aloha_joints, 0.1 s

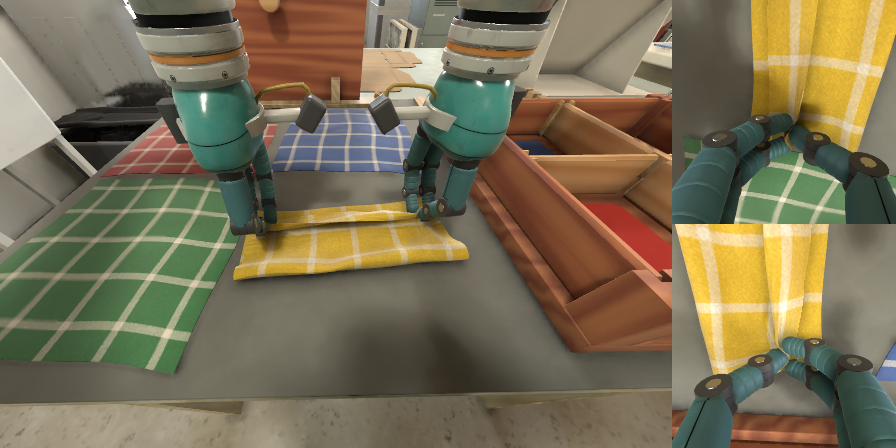R joints 98 50 -102 113 -96 62 -103, 390 -112 22, 0 0 -100, 99 13 0, 0, tips 0 -6 145, 12 6 146, -12 8 146. L joints 94 47 -96 115 -100 67 -83, 372 91 23, 0 0 -100, -99 -13 0, 0, tips 0 13 143, 12 -1 144, -12 0 144. Torso joints 469. Base. Head 0 48. Camera 186 0 217, 67 0 -74, 0 -100 0
[1.637, 0.829, -1.674, 2.013, -1.738, 1.174, -1.452, 0.00, 0.000, 0.013, 0.143, 0.012, -0.001, 0.144, -0.012, 0.000, 0.144, 1.710, 0.867, -1.775, 1.972, -1.677, 1.084, -1.804, 0.00, 0.000, -0.006, 0.145, 0.012, 0.006, 0.146, -0.012, 0.008, 0.146, 0.469, 0.000, 0.000, 0.000, -0.001, 0.837]

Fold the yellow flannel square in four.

[1.637, 0.829, -1.674, 2.013, -1.738, 1.174, -1.452, 0.29, 0.000, 0.030, 0.146, 0.012, -0.025, 0.147, -0.012, -0.028, 0.147, 1.710, 0.867, -1.775, 1.971, -1.677, 1.084, -1.805, 0.31, 0.000, -0.030, 0.145, 0.012, 0.029, 0.147, -0.012, 0.028, 0.147, 0.469, 0.000, 0.000, 0.000, -0.001, 0.837]
